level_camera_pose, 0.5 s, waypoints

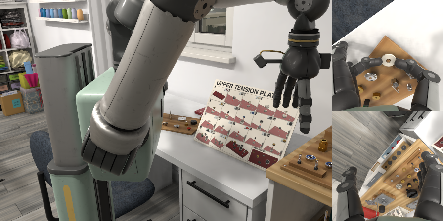R 279 253 629, 0 100 0, 11 0 99, 126, tips 0 -75 145, 23 74 147, 0 74 147, -23 74 147. L -260 610 1535, 0 100 0, -11 0 99, 22, tips 0 22 129, 23 -83 143, 0 -17 131, -23 -83 143. Base. Camera 629, -1 35 94, 100 4 0
R570563407500600500511500599126t500500500i500500500m500500500r500500500 L435653634500600500489500599022t500500500i500500500m500500500r500500500 B500500500

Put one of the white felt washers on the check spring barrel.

L435650634500600500489500599007t500498499m500506498
